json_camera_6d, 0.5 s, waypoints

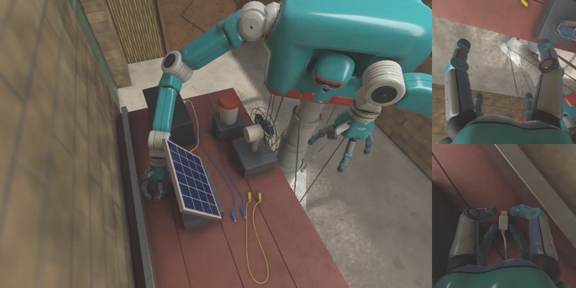R -226 191 890, -13 95 29, -49 -31 81, 33, tips 0 -24 123, 24 0 123, 0 23 123, -24 0 123. L 336 5 645, 1 59 80, -97 -17 14, 126, tips 0 73 123, 73 0 123, 0 -73 123, -73 0 123. Base. Camera 848, -1 -60 -80
{"right": {"position": [-0.226, 0.191, 0.890], "rotation": [-0.863, 0.035, -0.504, -0.488, -0.313, 0.815], "gripper": 0.033, "thumb": [0.000, -0.024, 0.123], "index": [0.024, 0.000, 0.123], "middle": [0.000, 0.023, 0.123], "ring": [-0.024, 0.000, 0.123]}, "left": {"position": [0.336, 0.005, 0.645], "rotation": [-0.222, 0.785, -0.578, -0.975, -0.174, 0.138], "gripper": 0.126, "thumb": [0.000, 0.073, 0.123], "index": [0.073, 0.000, 0.123], "middle": [0.000, -0.073, 0.123], "ring": [-0.073, 0.000, 0.123]}, "base": [0.000, 0.000, 0.000]}

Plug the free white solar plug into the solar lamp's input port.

{"right": {"position": [-0.226, 0.191, 0.891], "rotation": [-0.863, 0.036, -0.503, -0.488, -0.313, 0.815], "gripper": 0.021, "thumb": [0.000, -0.013, 0.123], "index": [0.013, 0.000, 0.123], "middle": [0.000, 0.021, 0.123], "ring": [-0.021, 0.000, 0.123]}, "left": {"position": [0.336, 0.005, 0.645], "rotation": [-0.222, 0.785, -0.578, -0.975, -0.174, 0.139], "gripper": 0.126, "thumb": [0.000, 0.073, 0.123], "index": [0.073, 0.000, 0.123], "middle": [0.000, -0.073, 0.123], "ring": [-0.073, 0.000, 0.123]}, "base": [0.000, 0.000, 0.000]}
